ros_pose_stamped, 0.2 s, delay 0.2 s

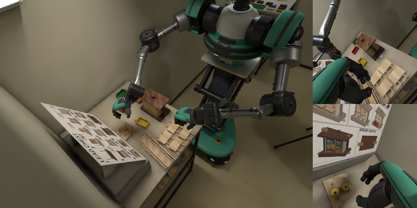R 635 -248 922, -1 0 -100, 56 -83 0, 33, tips 15 23 124, 23 71 125, 6 71 125, -10 40 66, -21 39 59. L 520 80 1019, 9 -1 -100, 21 98 0, 13, tips 15 -33 124, 24 -61 125, 7 -61 125, -10 -40 66, -21 -39 60. Base. Camera 862 297 1672, -41 -48 -78, -67 74 -9
right_pose: {position: {x: 0.6346, y: -0.2475, z: 0.9223}, orientation: {x: -0.956, y: -0.294, z: 0.004, w: 0.001}}
right_gripper: {position: 0.0333}
right_thumb: {thumb_x: 0.0147, thumb_y: 0.0226, thumb_z: 0.1243}
right_index: {index_x: 0.0234, index_y: 0.0708, index_z: 0.1251}
right_middle: {middle_x: 0.0064, middle_y: 0.0712, middle_z: 0.1251}
right_ring: {ring_x: -0.0096, ring_y: 0.0401, ring_z: 0.0663}
right_little: {little_x: -0.0212, little_y: 0.0393, little_z: 0.0593}
left_pose: {position: {x: 0.5197, y: 0.0799, z: 1.0189}, orientation: {x: 0.104, y: 0.994, z: -0.002, w: 0.044}}
left_gripper: {position: 0.0132}
left_thumb: {thumb_x: 0.0147, thumb_y: -0.0326, thumb_z: 0.1242}
left_index: {index_x: 0.0238, index_y: -0.0607, index_z: 0.1250}
left_middle: {middle_x: 0.0065, middle_y: -0.0609, middle_z: 0.1249}
left_ring: {ring_x: -0.0097, ring_y: -0.0403, ring_z: 0.0659}
left_little: {little_x: -0.0213, little_y: -0.0393, little_z: 0.0597}
base: {forward: 0.0000, left: 0.0000, turn_left: 0.000}

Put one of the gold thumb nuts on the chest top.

right_pose: {position: {x: 0.6561, y: -0.2497, z: 0.8722}, orientation: {x: -0.958, y: -0.288, z: 0.000, w: 0.002}}
right_gripper: {position: 0.0330}
right_thumb: {thumb_x: 0.0145, thumb_y: 0.0224, thumb_z: 0.1243}
right_index: {index_x: 0.0233, index_y: 0.0703, index_z: 0.1251}
right_middle: {middle_x: 0.0067, middle_y: 0.0704, middle_z: 0.1254}
right_ring: {ring_x: -0.0096, ring_y: 0.0401, ring_z: 0.0668}
right_little: {little_x: -0.0216, little_y: 0.0386, little_z: 0.0593}
left_pose: {position: {x: 0.5196, y: 0.0799, z: 1.0189}, orientation: {x: 0.104, y: 0.994, z: -0.003, w: 0.044}}
left_thumb: {thumb_x: 0.0147, thumb_y: -0.0326, thumb_z: 0.1239}
left_index: {index_x: 0.0244, index_y: -0.0614, index_z: 0.1253}
left_ring: {ring_x: -0.0097, ring_y: -0.0403, ring_z: 0.0660}
left_little: {little_x: -0.0212, little_y: -0.0394, little_z: 0.0597}
